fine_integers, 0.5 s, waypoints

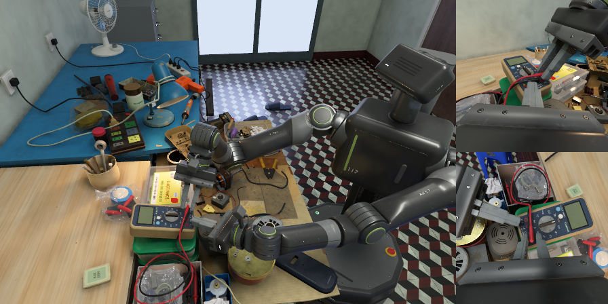R 639 -384 839, 50 8 -86, 51 -84 21, 17. L 660 -332 826, 20 -96 -18, -98 -18 -12, 0. Camera 1006 46 1496, -61 -47 -64, -62 78 1
63872,-38405,83893,28321,8739,7912,1684,66004,-33176,82559,14489,-13298,13324,0

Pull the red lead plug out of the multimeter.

63878,-38496,83644,28318,8732,7917,1683,66153,-33585,82140,14496,-13305,13323,37
